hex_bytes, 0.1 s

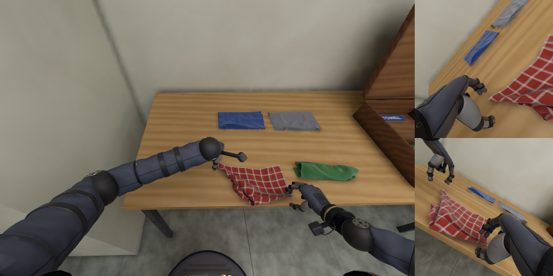R 313 630 235, -24 94 25, -6 -27 96, 30, tips 15 24 125, 24 69 125, 6 69 125, -10 40 66, -22 39 59. L 39 611 387, -4 100 -6, -26 -7 -96, 58, tips 15 -11 124, 24 -83 126, 6 -84 125, -10 -40 66, -22 -39 59. Base. Head 0 50. Camera 681, 0 76 64, 100 0 0

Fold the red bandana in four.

81282B79683E7CC825B078008008008008008008008008008008008008008008008307F281382880E87065B800800800800800800800800800800800800800800800800800800800800
